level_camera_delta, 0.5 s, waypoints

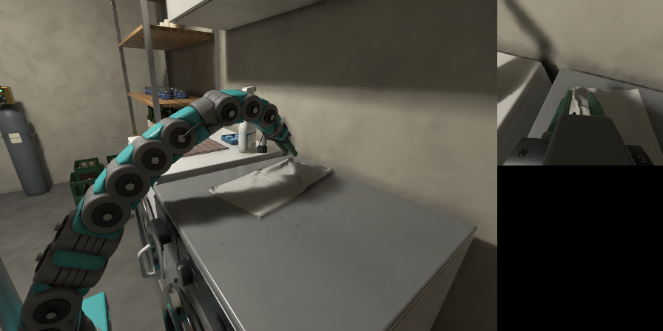R 159 257 802, 52 68 51, 70 0 -71, 30. Camera 1155, 1 37 93, 100 -2 0

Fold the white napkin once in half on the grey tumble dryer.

R497490481499505501509
